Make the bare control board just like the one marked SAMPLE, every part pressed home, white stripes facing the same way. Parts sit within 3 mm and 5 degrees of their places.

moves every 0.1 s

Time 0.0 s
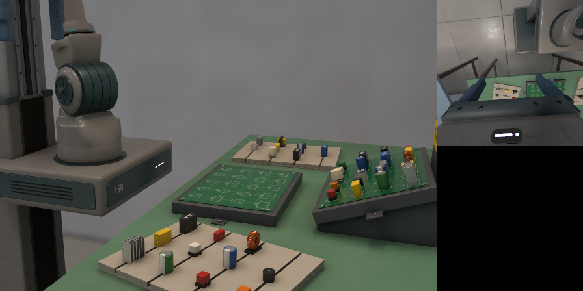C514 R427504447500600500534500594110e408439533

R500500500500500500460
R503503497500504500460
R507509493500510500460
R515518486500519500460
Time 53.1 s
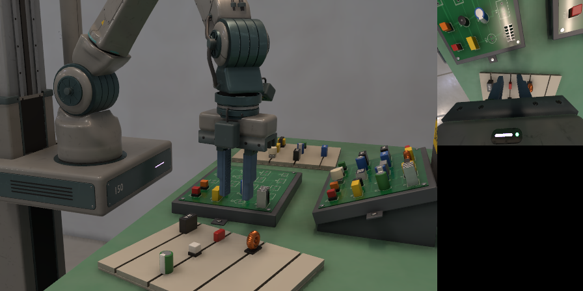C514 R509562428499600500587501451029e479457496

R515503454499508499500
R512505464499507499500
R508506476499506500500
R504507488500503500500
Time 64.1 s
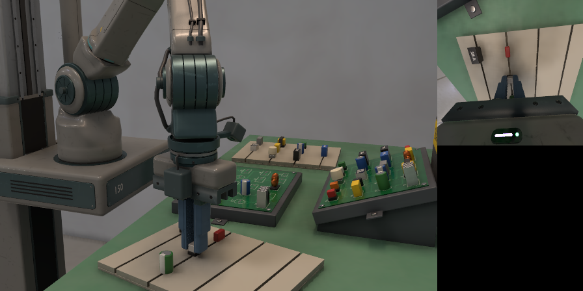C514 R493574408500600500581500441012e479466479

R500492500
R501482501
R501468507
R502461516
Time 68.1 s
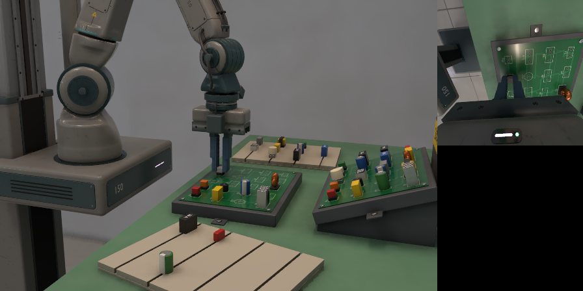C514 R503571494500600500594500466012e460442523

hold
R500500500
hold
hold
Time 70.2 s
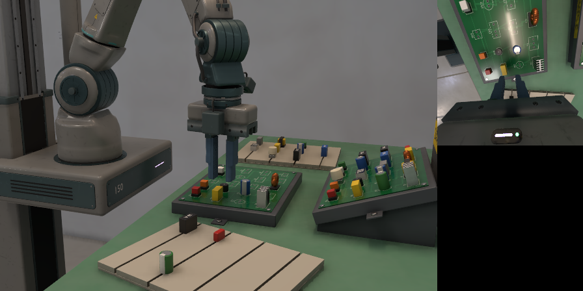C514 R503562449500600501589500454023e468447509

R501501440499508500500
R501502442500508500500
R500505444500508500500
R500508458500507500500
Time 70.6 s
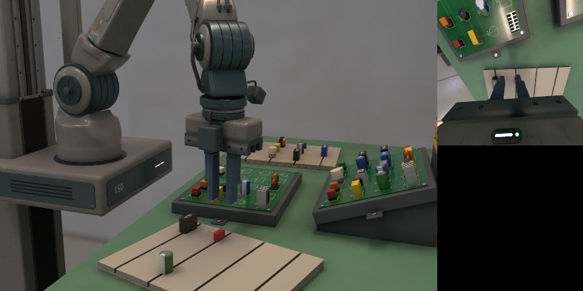C514 R502564426500600501583501444023e476455496

R500510475499505500500
R501509490499503500500
R500508497
R500505499
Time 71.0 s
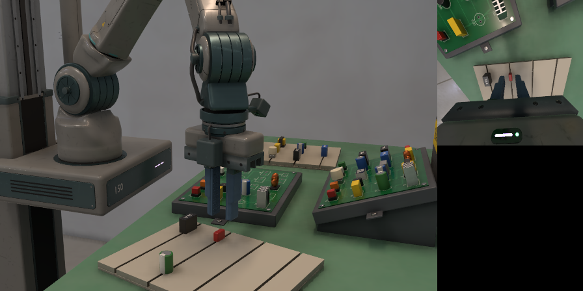C514 R502567422500600500581501441023e480460491

R500503500
hold
hold
hold
R498503497
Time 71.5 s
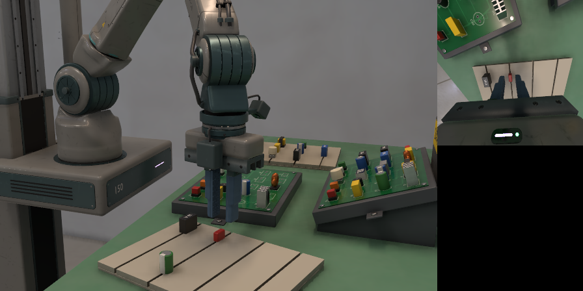C514 R503568422500600500581500441023e480460491

R496508495
R496513495
R498514498
R500513500
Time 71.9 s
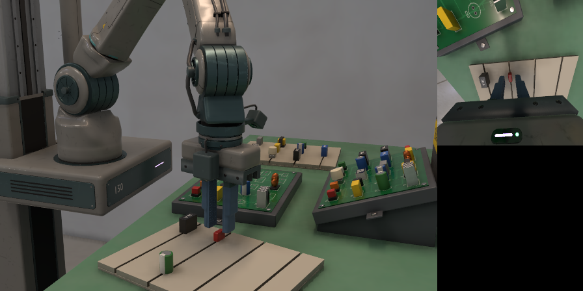C514 R501572420500600500581500441023e481462488

R500511500
hold
hold
hold
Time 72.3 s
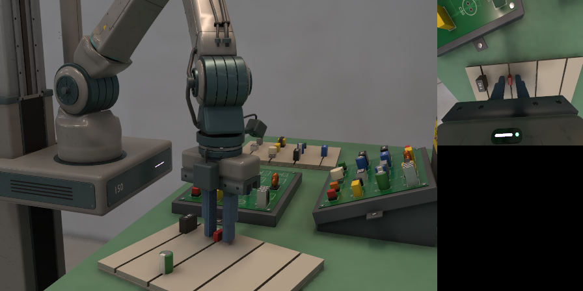C514 R501575420500600500581500441023e482463487

R500500501500500500477
hold
R500500500
hold
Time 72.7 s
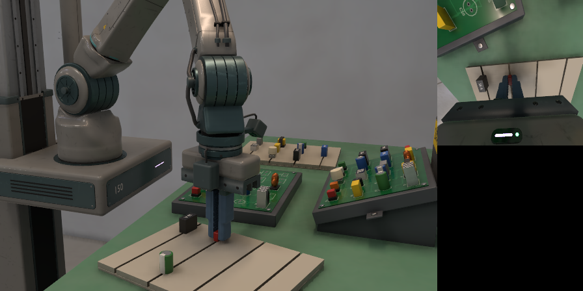C514 R501575420500600500581500441008e482463487

R500496500
R500488500
R502475503
R504464509
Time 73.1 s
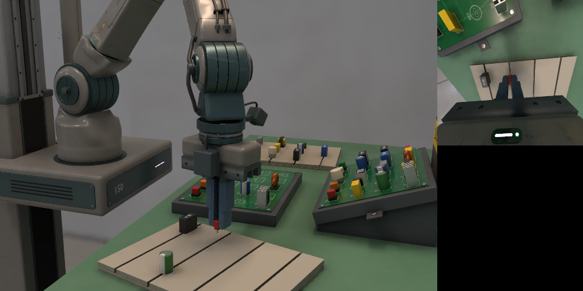C514 R502568421500600500581500441008e480461489

R510462520
R515471533500499500500
R520483543500497500500
R522492547500495500500
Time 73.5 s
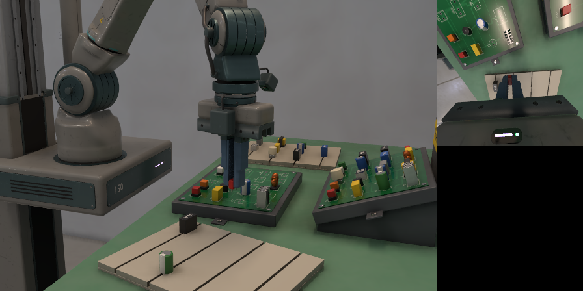C514 R508558435500600499582500443008e476453500

R522498548500494500500
R522500548501494500500
R522500548501494500500
R522499547500494500500
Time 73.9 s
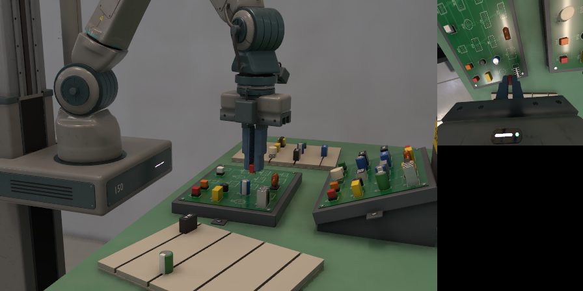C514 R517558454500600500587500450008e474450510

R522500548500494500500
R522500548500494500500
R522501548501495500500
R522500548501495500500
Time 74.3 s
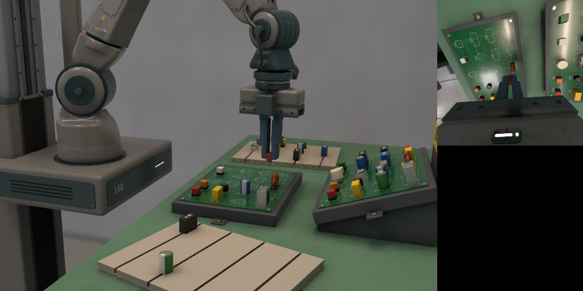C514 R527558473500600500590500457008e472448519

R522501548500494500500e502500521
R521502547500494500500e504502521
R518504539500495500500
R513506526500496500500
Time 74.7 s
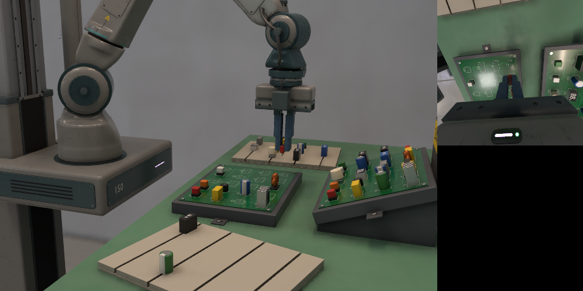C514 R535559491500600500593500464008e474449527

R507508513500497500500
R503508506
R500506501
R499503500
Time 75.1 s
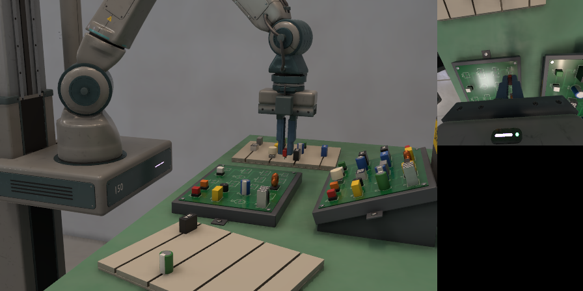C514 R536562493500600500594500466008e476450528

hold
R500501500
hold
hold
hold
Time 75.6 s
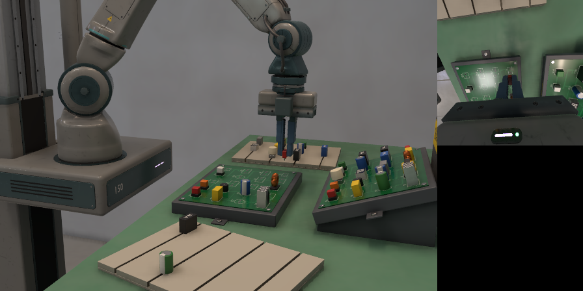C514 R536562493500600500594500466008e476450528

hold
R501504501
R501508502
R501513502
R501516501
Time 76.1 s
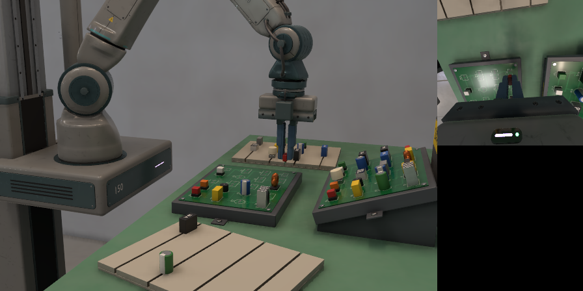C514 R536565494500600500594500466008e478451528

R500515500
R500512500
R499509500
R500508500
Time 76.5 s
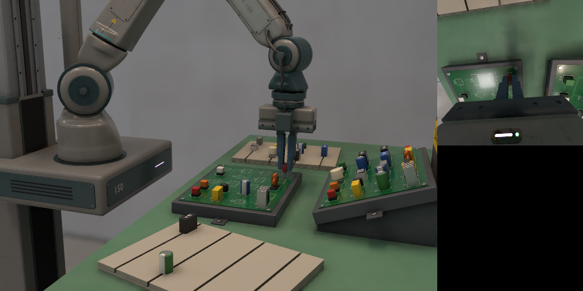C514 R536570494500600500594500466008e481453528

R500507500
R500507500
hold
hold
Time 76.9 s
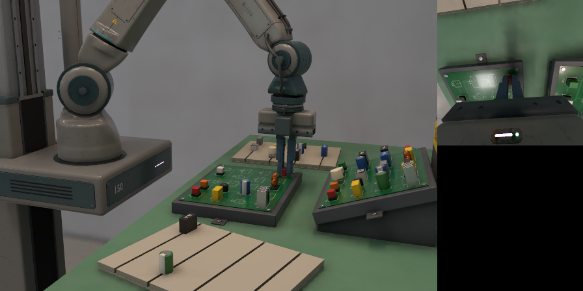C514 R536572494500600500594500466008e482454527

R501500500
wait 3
R500500500
hold
hold
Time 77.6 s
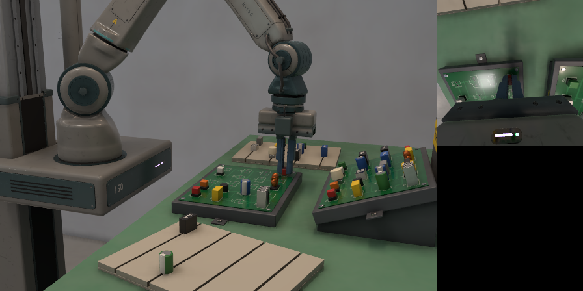C514 R536572494500600500594500466008e482454527

hold
R500500500500500500515
R500500500500500500506
hold
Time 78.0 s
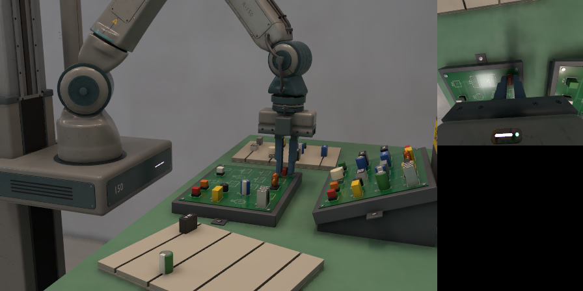C514 R536572494500600500594500466014e482454527

hold
hold
R500495500
R500487499
R494479491
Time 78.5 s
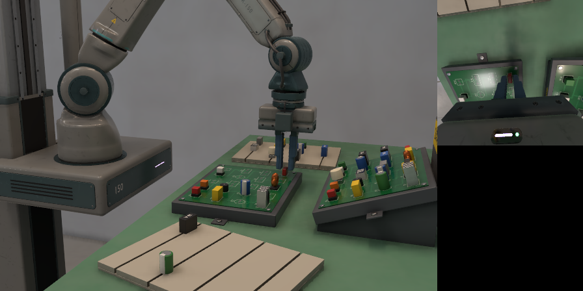C514 R536569494500600500594500466014e480453528

R485476478500500500514
R475481466
R470490458500502500500
R468497455500504500500
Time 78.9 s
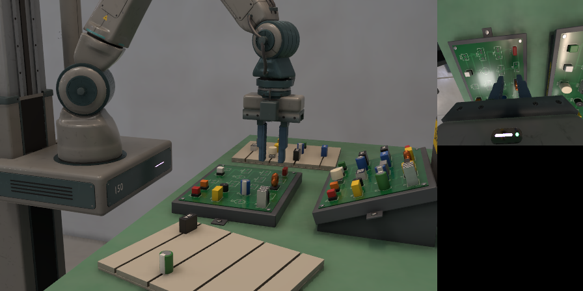C514 R526562480500600500594500465028e473448523

R467499453500506500500
R467499453500507500500
R467500453500507500500
R467501453500506500500
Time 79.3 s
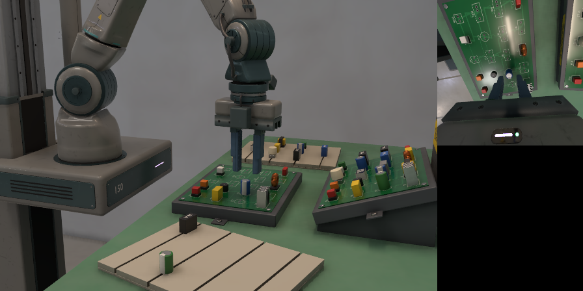C514 R513562461500600500590500456028e470447515

R467500453500506500500
R467500453500507500500
R467500454500507501500
R467502454500507501500
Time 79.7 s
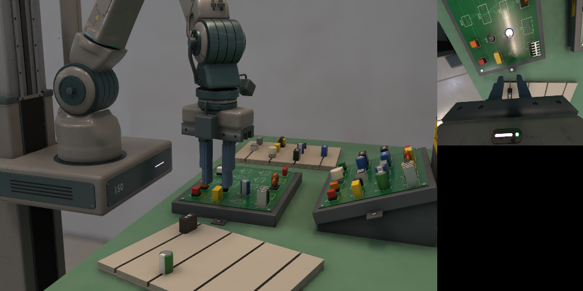C514 R499562442500600501586500448028e470449505

R468505455499507500500
R474508465499506500500
R484510478500504500500
R493510490500502500500
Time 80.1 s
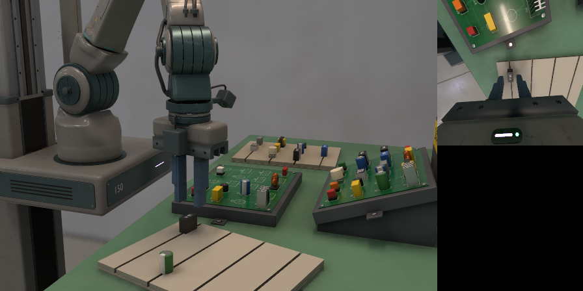C514 R490566430500600501581500442028e471452496

R498509496
R499505499
R500503500
hold
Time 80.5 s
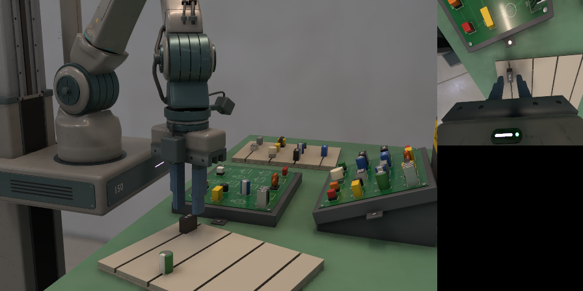C514 R489568429500600500581500442028e472453494

hold
hold
R500504501
R499509500500501500500
R499512500
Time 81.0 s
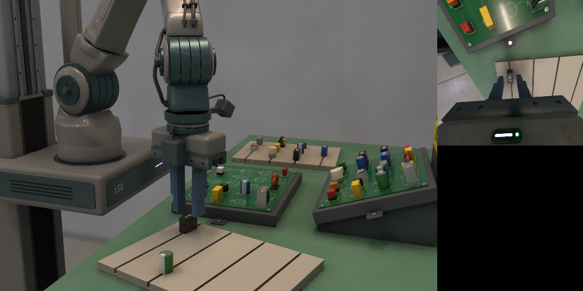C514 R489570429500600500581500441028e473454494

R500511500
R501510500
R500509500
hold
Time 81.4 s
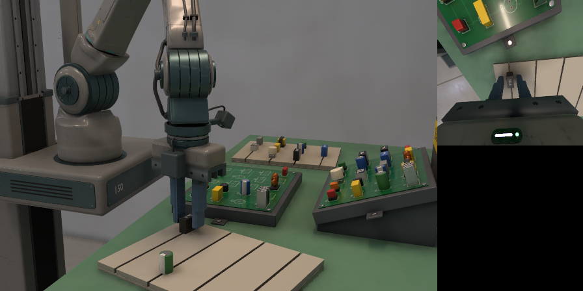C514 R489574429500600500581500441028e475456492

R500502500
hold
R500500500500500500472
hold
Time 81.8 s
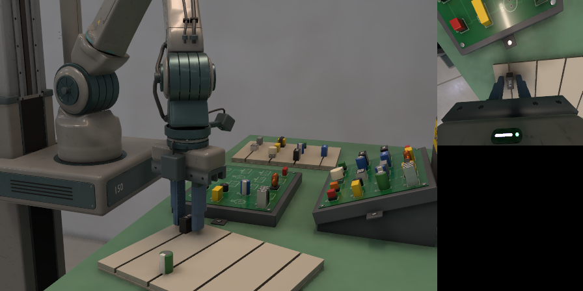C514 R489574429500600500581500441013e475456492

hold
hold
R500495500
R500487500
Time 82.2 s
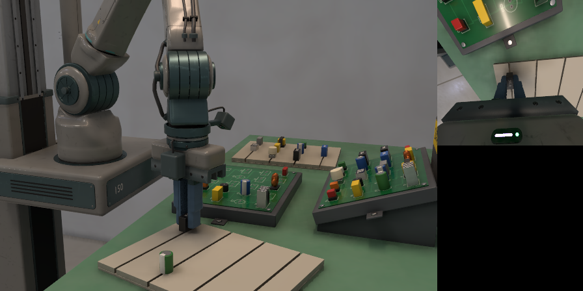C514 R489573429500600500581500441013e474456492

R502475503
R504464510
R509462522500499500500
R513470536500498500500
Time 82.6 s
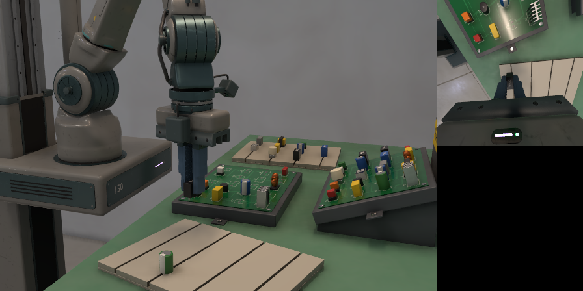C514 R492560435500600500581499442013e469450500

R517483546500496501500
R519493551500494501500
R520498552500493500500
R519500553501494500500
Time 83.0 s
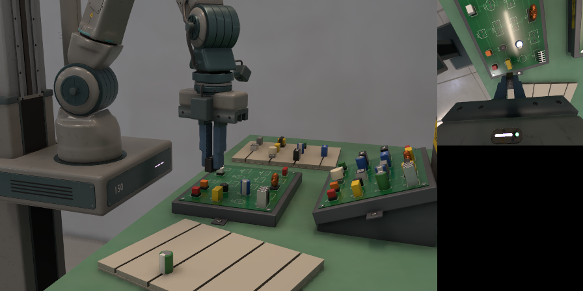C514 R500557455500600499586500448013e462444512

R519500553501494500500
R519500552501493500500
R520500552500493500500
R520500552500493500500
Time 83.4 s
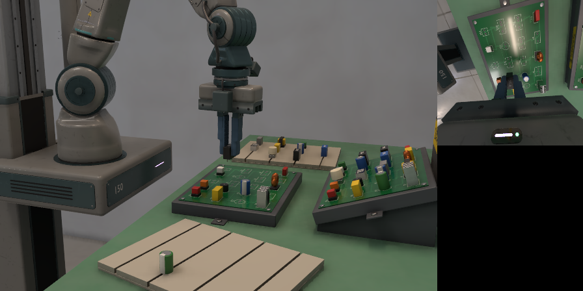C514 R508557477500600499590500456013e457442519

R519501552500493500500
R518502551501493500500
R515504542501494500500
R511506528500496500500
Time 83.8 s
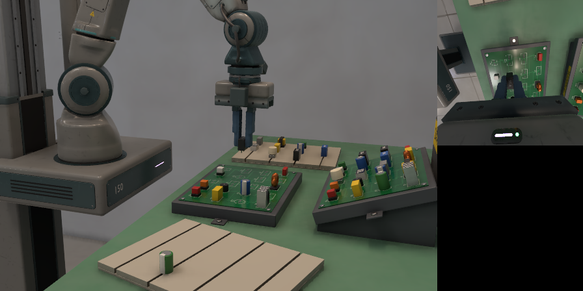C514 R515558495500600500594500465013e456441524

R506508515500497500500
R502508505
R500506501
R500504499
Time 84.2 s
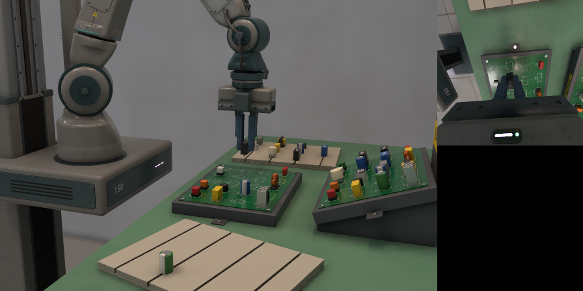C514 R516561497500600500594500467013e459442525

hold
R500500500
hold
hold
